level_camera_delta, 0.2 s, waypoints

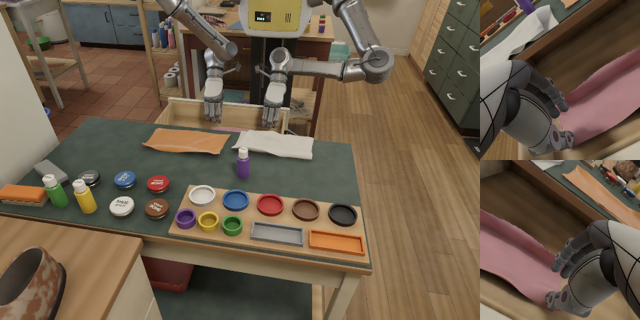R -83 626 1042, 4 100 -6, -17 -5 -98, 27, tips 15 28 134, 25 72 135, 7 72 135, -11 73 131. L 108 627 1010, -6 100 -4, 17 5 98, 27, tips 15 -29 134, 25 -73 135, 7 -73 135, -11 -73 131. Base. Camera 1376, 0 63 78, 100 0 0

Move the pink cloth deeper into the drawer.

R501523505501500499499t500499500i500500500m500500500r500500500 L501523505501500500500t500500500m500501500r500500500 B500500500
